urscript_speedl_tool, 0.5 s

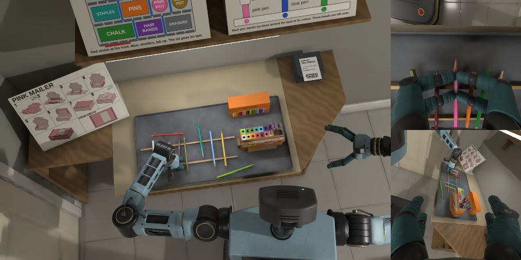R 327 1411 506, -87 45 20, -5 -49 87, 112, tips 19 -66 131, 19 66 131, -19 66 131, -19 -66 131. L -279 1720 541, -1 100 0, -99 -1 -11, 0, tips 19 7 108, 19 -7 108, -19 -7 108, -19 8 108. Base. Camera 1729, -10 92 38, 99 10 0

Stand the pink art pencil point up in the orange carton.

speedl(in_tool([0.000, 0.000, 0.000, 0.00, 0.00, 0.00]), a=5) # right
rq_move(0) # right
set_thumb([0.000, 0.000, 0.000]) # right
set_index([0.000, 0.000, 0.000]) # right
set_middle([0.000, 0.000, 0.000]) # right
set_ring([0.000, 0.000, 0.000]) # right
speedl(in_tool([0.001, 0.000, -0.042, 0.00, 0.00, 0.00]), a=5) # left
rq_move(255) # left
set_thumb([0.000, -0.004, -0.003]) # left
set_index([0.000, 0.004, -0.004]) # left
set_middle([0.000, 0.004, -0.005]) # left
set_ring([0.000, -0.004, -0.004]) # left
set_base([0.000, 0.000, 0.000])
